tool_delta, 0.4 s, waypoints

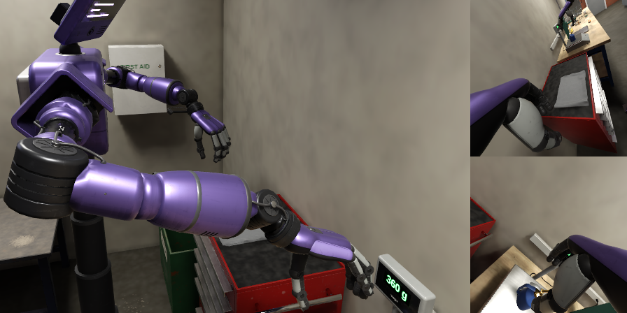R 261 724 863, 21 97 -11, 94 -17 29, 120, tips 27 9 218, 37 155 220, 7 155 220, -22 156 213, -48 158 191. L -121 755 1941, 6 100 -6, -79 9 61, 70, tips 26 -34 218, 37 -130 219, 7 -130 219, -22 -131 213, -48 -134 191. Camera 1049, 1 36 93, 100 -1 0

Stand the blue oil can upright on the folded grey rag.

R468501543500500500486t500514500i500493500m500496499r500494500l500496501 L500500500500500500499t500500500i500500500l500500500
